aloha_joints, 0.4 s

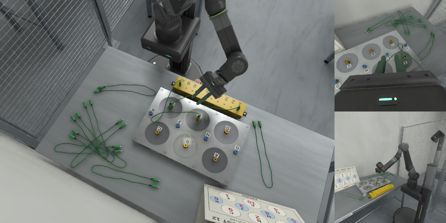R joints -64 37 94 -52 69 117, 451 331 235, 61 -42 -67, -46 -88 13, 25. Torso joints 489. Base. Camera 909 418 1195, -34 -17 -93, -44 90 0
[-1.112, 0.650, 1.643, -0.911, 1.197, 2.041, 0.23, 0.489, 0.000, 0.000, 0.000]

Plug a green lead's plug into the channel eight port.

[-1.035, 0.556, 1.874, -1.141, 1.145, 1.730, 0.23, 0.489, 0.000, 0.000, 0.000]
